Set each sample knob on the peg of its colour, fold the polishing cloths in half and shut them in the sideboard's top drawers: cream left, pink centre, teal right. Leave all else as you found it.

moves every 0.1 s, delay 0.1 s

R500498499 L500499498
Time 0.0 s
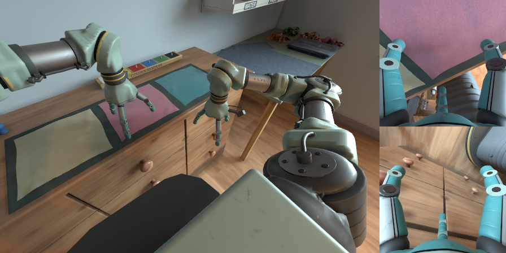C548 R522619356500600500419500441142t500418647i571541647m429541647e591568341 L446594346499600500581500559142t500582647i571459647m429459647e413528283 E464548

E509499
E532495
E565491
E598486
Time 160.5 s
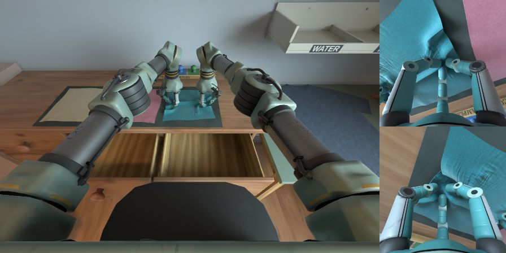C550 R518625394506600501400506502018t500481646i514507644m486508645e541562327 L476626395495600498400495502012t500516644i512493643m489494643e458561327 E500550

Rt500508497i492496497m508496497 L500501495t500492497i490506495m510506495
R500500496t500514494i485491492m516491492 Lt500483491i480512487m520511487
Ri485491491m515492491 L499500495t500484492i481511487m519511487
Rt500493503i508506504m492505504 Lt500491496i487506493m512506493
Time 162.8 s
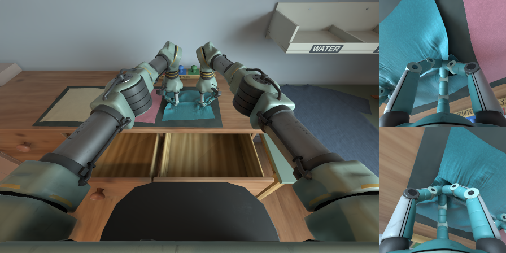C550 R518625395505600501400505502000t500493642i508501642m491502642e540562327 L477626395495600498400495503000t500506642i507496643m494500642e460561327 E500550

Rt500506497i486495492m515495492 Li483510487
Rt500505498i487496493m513496493
Rt500507496i484493490m515494491
Rt500509495i481492488m518493489 Lm520510486
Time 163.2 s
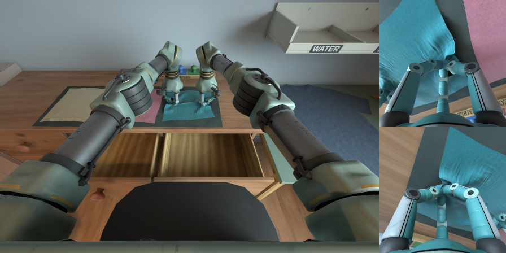C550 R517625395505600501400505502000t500494641i508502642m492502642e540561327 L477626395495600498400495503000t500507643i504497642m494499643e460561327 E500550

Rt500510494i481492487m519492488
Lt500486492i482511486
Ri480491487
Lm521510485
Rm519492487
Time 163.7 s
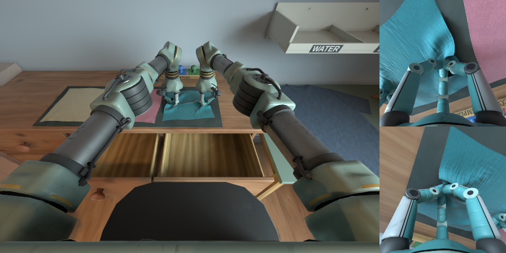C550 R517625395505600501400505502000t500494641i508502643m492502643e540561327 L476626395495600498400495503000t500507643i505497643m494499643e460561327 E500550

hold
Rt500510494
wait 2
R501500495 L499498495
R501498495 L499496495
R502497495 L499494495
R502495495 L499493495t500485491
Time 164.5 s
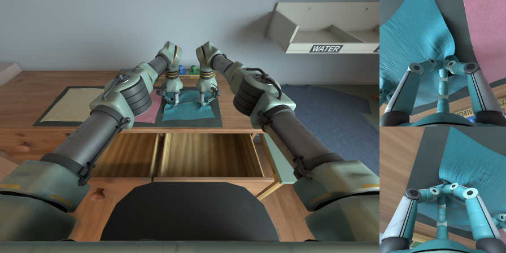C550 R517625394505600501400505502000t500495641i508502643m492502643e540561327 L476626395495600498400495502000t500507644i504497643m494499643e459561327 E500550

R502493494i480491486 L499491494
R501492494 L499490493
R501490494 L499489493i482511486
R500489494 L499489493
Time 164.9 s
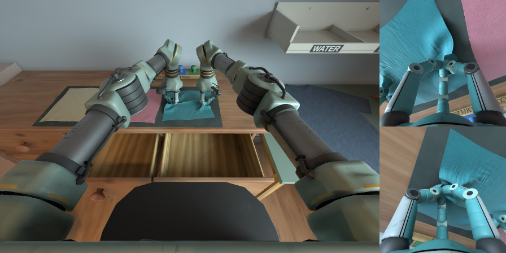C550 R518624394506600500400506502000t500495641i507502643m492502643e543561327 L476624394495600498400495502000t500507644i504497643m494499643e456560327 E500550

R501488494 L498489494
R501488495 L499489494
R501488495 L499488494
R500500497 L499500496t500501503i502500504m500498503
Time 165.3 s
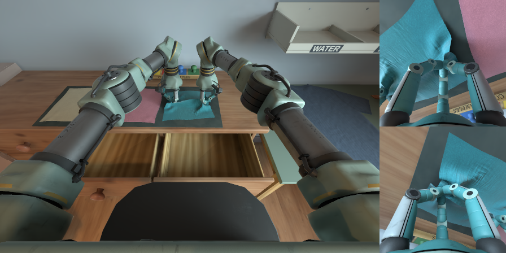C550 R518621393506600501400506502000t500495641i507502643m492502643e545559328 L476621394495600499400495503000t500507644i504497643m494499643e452559328 E500550

R500504497
L500505497t500499502i501501503m502499502
Lt500495500i496503500m505501500
R501499496 Lt500494500i495503500
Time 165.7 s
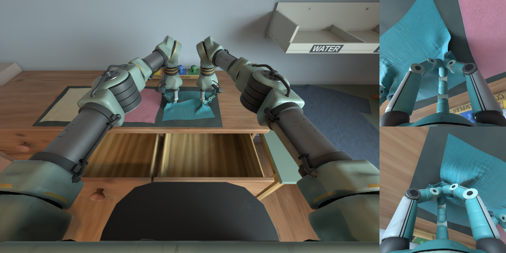C550 R518621393505600500400505502000t500495641i507502643m492502643e545559327 L476621394495600498400495503001t500509647i507496647m492497647e453559328 E500550

Lt500493499i494504499m506503499
Lt500492498m507504498
Lt500487493i486509491m515508491
Lt500479487i475515481m525514482
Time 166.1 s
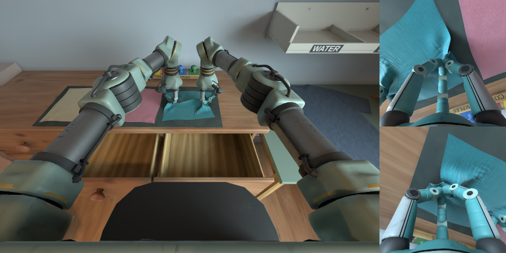C550 R518621393506600500400505502000t500495641i507503643m492502643e545560328 L476621394495600498400495502000t500507649i506496649m493496649e453559328 E500550

Lt500473482i469519473m531518474
Lt500474483i470519474
hold
Lm530517475
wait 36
Lt500477486i473517478m528516479
R501497496 L499496496t500479487i475516481m525514481
R501495496 L499494496t500485491i482512486m519511486
R502494496 L499491496t500494495i492506493m509505493
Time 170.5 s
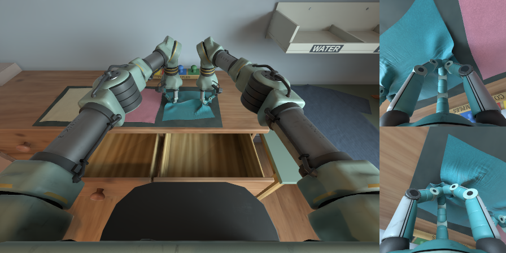C550 R518621393505600500400505502000t500495641i507503643m492502643e545560327 L476621394495600498400495503000t500505648i504496649m494497648e453559327 E500550

R503493496 L499489496t500506498i505499498m496498498
R503492496 L499487495t500501499i501501499m500500499
R503491496 L498487495t500508499i507497499m494496499
R503491496 L497487495t500504500i504498500m497498500
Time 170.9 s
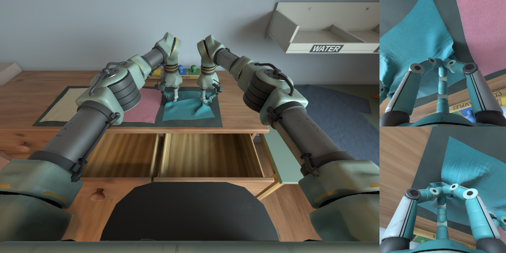C550 R518619393505600500400505502000t500495641i507503643m492502643e546559328 L476618394495600498400495503002t500509647i507495647m492496647e452558328 E500550

R503491496 L496490495501500499500t500511500i510494500m490494500
R503491497 L496492495t500503500i504498500m497498500
R503491497 L495494495500500498500t500509500i509495500m491495500
R503491497 L495494496500500498500t500503500i503498500m497498500
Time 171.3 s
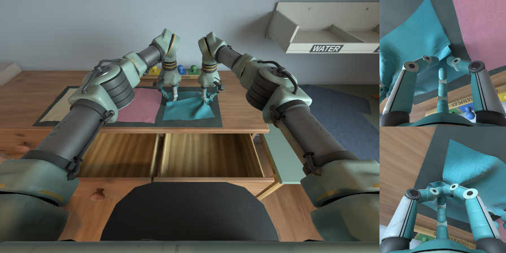C550 R519617393505600501400505502000t500495641i507503643m492502643e548557328 L475615393496600499400496502018t500517647i515491647m485492647e448557328 E500550

R503491496 L495494496500500498500t500511500i510495500m490494500
R503491496 L495494496t500503500i503498500m497498500
R503491496 L495495495501500498500t500510500i509495500m491495500
R502491496 L495495495t500503500i503498500m497498500
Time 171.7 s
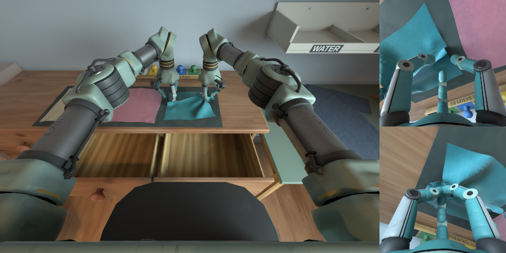C550 R520614392505600500400505502000t500495641i507503643m492502643e549556328 L474614393498600499400498502035t500526647i522487647m478487647e445556328 E500550

R502492496 L495495495500500498500t500510500i510494500m491494500
R502492497 L496496496t500503500i503498500m497498500
R502494497 L497496497500500499500t500510500i509495500m491495500
R502495497 L498497497t500509500i508495500m492495500
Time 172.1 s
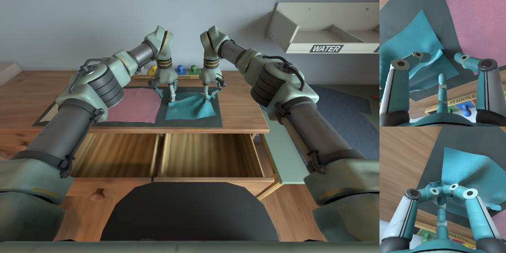C550 R521612392506600501400506502000t500495641i507503643m492502643e551555328 L472613392499600499400499503051t500534647i529483647m471483647e441556328 E500550

hold
Lm496498500
hold
hold
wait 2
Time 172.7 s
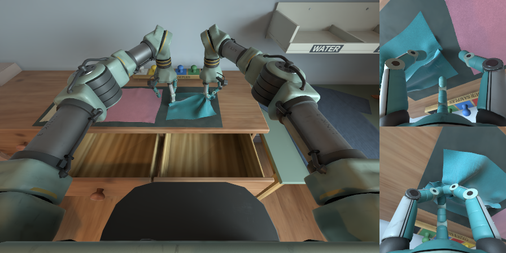C550 R521611392506600500400505502000t500495641i507503643m492502643e551554328 L472612392500600499400500502069t500543647i537478647m463479647e440556328 E500550

hold
L500499499
hold
hold
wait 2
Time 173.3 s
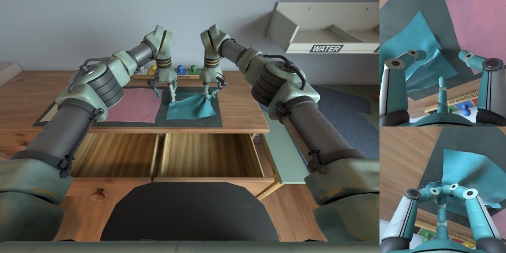C550 R521612392506600500400505502000t500495641i507503643m492502643e551554328 L472613393500600499400500502069t500543647i537478647m463479647e441556328 E500550

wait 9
L500499497500501499500
L501499497500504499500t500499500i500501500
L501499497500509500500
L502499497500513500500i499501500m501501500
L503499496500518500500t500499500
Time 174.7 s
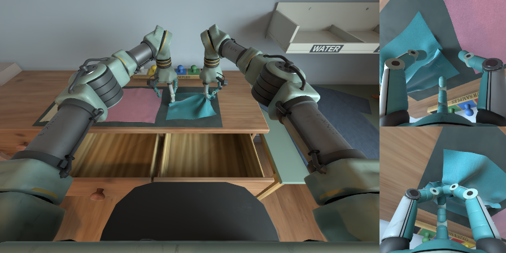C550 R521611392506600500400505502000t500495641i507503643m492502643e551554328 L472613393500600499400500508069t500542647i537479647m463479647e441556328 E500550

L503499496500521500500m501500500
L503499496500523500500t500495499i494503499m506503499
L503499496500523500500t500498500i498501500m502501500
L503500496500523500500t500494499i493504499m507504499
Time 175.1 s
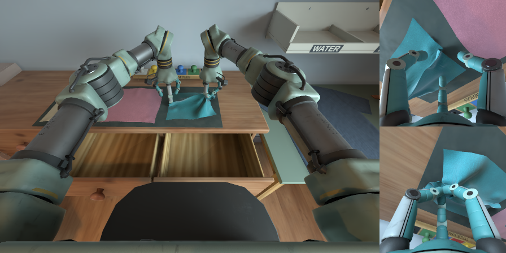C550 R521611392506600500400505502000t500495641i507503643m492502643e551554328 L473613392500600499405500531062t500539646i534481646m466480646e441556328 E500550

L503500495500523500500t500499500i499500500m501501500
L503500495500523500500t500501500i501499500m499500500
L503499496500523500500t500501500i501499500m498499500
L503499496500523500500
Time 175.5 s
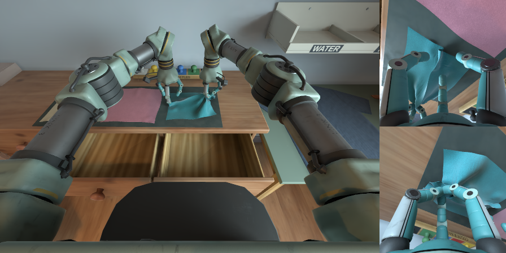C550 R521612392505600500400505502000t500495641i507503643m492502643e551554328 L475613392500600499416500554059t500538646i532481646m468482646e441555328 E500550

L503499496500524500500m501500500
L503499496500524500500t500496499i494503499m506503499
L503500496500524500500t500498500i499501500m502501500
L503500496500523499500t500494499i493504498m507504498
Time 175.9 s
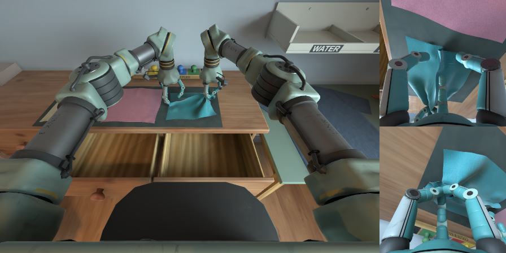C550 R521611392505600500400505502000t500495641i507503643m492502643e551554328 L476614391499600499433500574054t500536646i530482646m470483646e442555328 E500550

L503500496500523499500t500499501i501500501m499500501
L502500496500523500500t500497500i496503500m504503500
L502500497500524500500t500501501i501499501m499499501
L502500497500524500500i501499500m499499500
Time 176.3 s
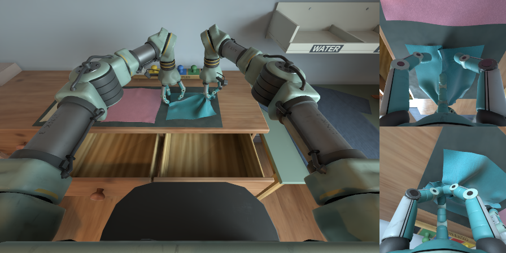C550 R521612392506600500400505502000t500495641i507503643m492502643e551554328 L477614391499600499455501589048t500533646i528484646m473485646e442554328 E500550

L502501496500523500500t500500501i501499501m499499501
L504503495500523500500
L505507495500523500500t500499500
L504511495500522500500t500499500i499501500
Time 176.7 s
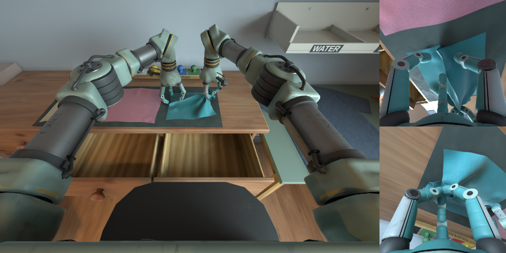C550 R521611392505600500400505502000t500495641i507503643m492502643e551554328 L478615390499600499479501598050t500533647i529483647m472484647e442554328 E500550

L504514496500519500500
L502517497500513500500
L501518497
L500515497
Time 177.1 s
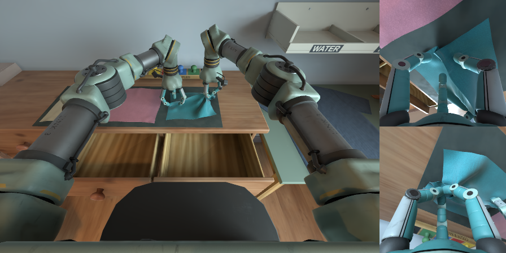C550 R521611392505600500400505502000t500495641i507503643m492502643e551554328 L479620390499600499499501600049t500532647i528484647m472484647e443556328 E500550

L499511497
hold
hold
hold
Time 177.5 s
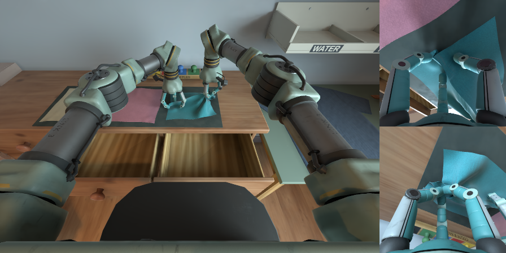C550 R521612392505600500400505502000t500495641i507503643m492502643e551554328 L479624390499600499500501600048t500532647i528484647m472484647e444559328 E500550

hold
L501500497t500497499i496502499m504502499
L502500497t500492498i491505497m510506497
L503501498t500498499i498501499m502501499
L503501498t500491497i490506496m510506496
Lt500485494i482511491m518511491
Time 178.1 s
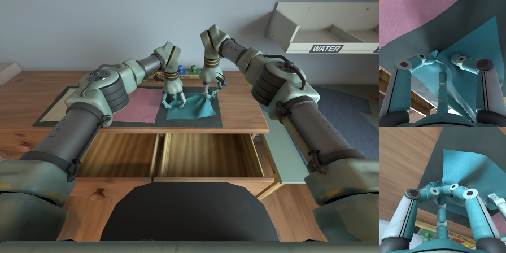C550 R521611392505600500400505502000t500495641i507503643m492502643e551554328 L480624390499600499500501600036t500527646i522487645m478487645e444559328 E500550

Lt500501502i502499502m498499502
Lt500500501i499500501m501501501
Lt500495499i494503498m506503498
Lt500487495i485508493m515508493
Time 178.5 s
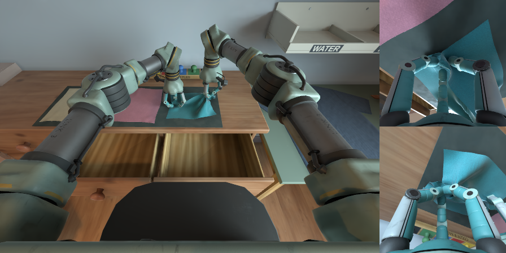C550 R521612392505600500400505502000t500495641i507503643m492502643e551554328 L480625390499600499500501600025t500522645i517490644m483490644e445560328 E500550

Lt500492497i491505496m509505496
Lt500506503i507496505m493496505
L500498498t500500501i500501502m500500502
Lt500491496i490507494m510506494
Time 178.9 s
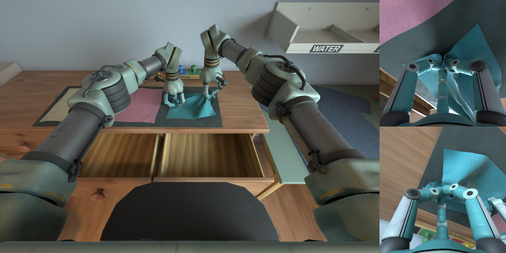C550 R521612392505600500400505502000t500495641i507503643m492502643e551554328 L480625390499600499500501600006t500515643i508495641m492495641e445560328 E500550

Lt500483492i481511487m519511487
Lt500487494i485509490m515509490
Lt500490495i489507493m511507493
Lt500488494i487509491m514508491
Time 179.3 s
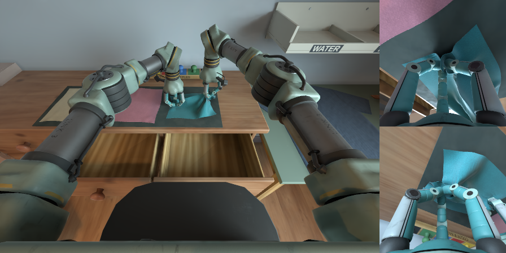C550 R521611392505600500400505502000t500495641i507503643m492502643e551554328 L480625390499600499500501600000t500512643i505496641m495496641e446560328 E500550

Lt500487494i486509490m515509490
L500499498t500486493i485509489m515509489
Li485510489m516510489
Lt500486492m516510488
Li484510488
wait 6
L499497497
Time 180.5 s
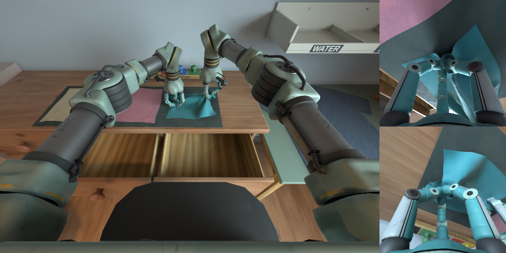C550 R521612392505600500400505502000t500495641i507503643m492502643e551554328 L481625390499600499500501600000t500511643i505496642m495496642e446560328 E500550

R500497497 L499494497
R501496497 L499490497
R501494497 L499486497
R502494496 L498481498
R503493496 L498478498
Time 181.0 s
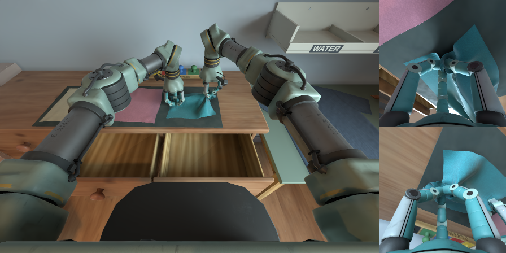C550 R521611392506600500400505502000t500495641i507503643m492502643e551554328 L480623390499600499500501600000t500511643i505496642m495496642e446558328 E500550

R503492496 L498477498
R503491497 L499477497
R502490497 L499477497
R502489496 L499477497
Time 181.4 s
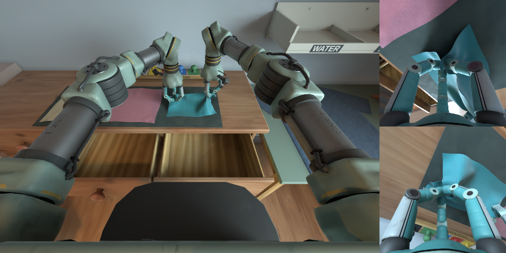C550 R522609392506600501400505502000t500495641i507503643m492502643e552553328 L480616391499600499500501600000t500511643i505496642m495496642e445554328 E500550

R502487496 L499476497
R502486495 L500476496
R502484495 L500477495
R501483495 L500477495
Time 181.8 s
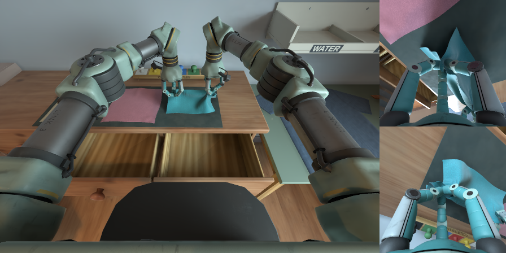C550 R522605392505600501400505502000t500495641i507503643m492502643e553550328 L480609390499600499500501600000t500511643i505496642m495496642e445550328 E500550

R501481495 L500477495
R501481495 L500477496
R502480495 L500477496
R502480495 L500477495
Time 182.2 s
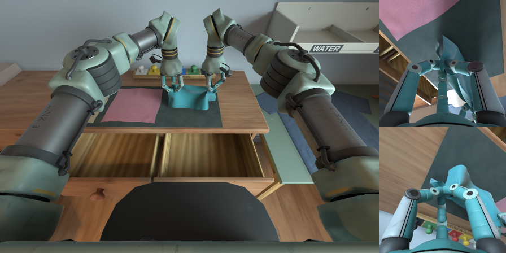C550 R523600391505600501400505502000t500495641i507503643m492502643e555547328 L480602390499600499500501600000t500511643i505496642m495496642e444545328 E500550

R502481495 L500478495
R501484496 L499480495e504496498
R501487496 L499485496e506497499
R500491497 L499489497
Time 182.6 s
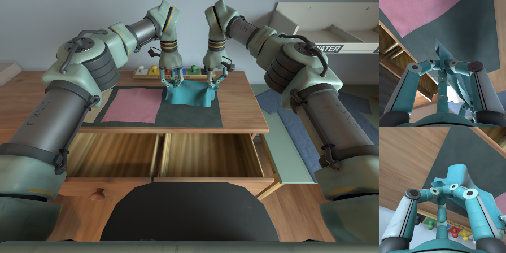C550 R523594390505600501400505502000t500495641i507503643m492502643e555543328 L480595389499600499500501600000t500511643i505496642m495496642e444541328 E500550

R500495497
L500496497
R500498497
hold
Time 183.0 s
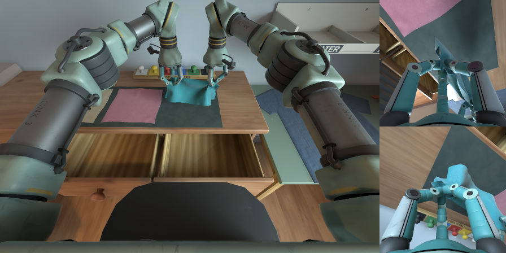C550 R523593390505600500400505502000t500495641i507503643m492502643e555542327 L480593389499600499500501600000t500511643i505496642m495496642e444541328 E500550

hold
hold
hold
hold
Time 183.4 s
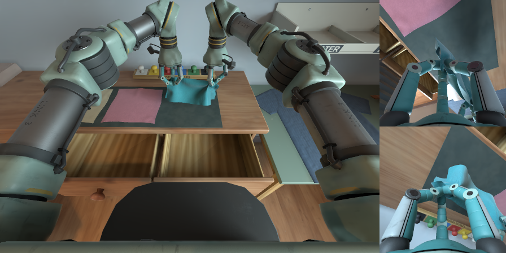C550 R523593390505600500400505502000t500495641i507503643m492502643e555542327 L480593389499600499500501600000t500511643i505496642m495496642e444541328 E500550

R500499499
hold
hold
hold
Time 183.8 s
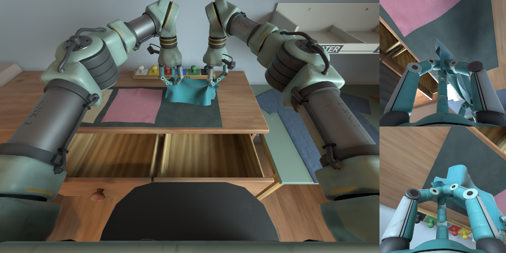C550 R523593390505600500400505502000t500495641i507503643m492502643e555542327 L480593389499600499500501600000t500511643i505496642m495496642e444541328 E500550

hold
hold
hold
hold
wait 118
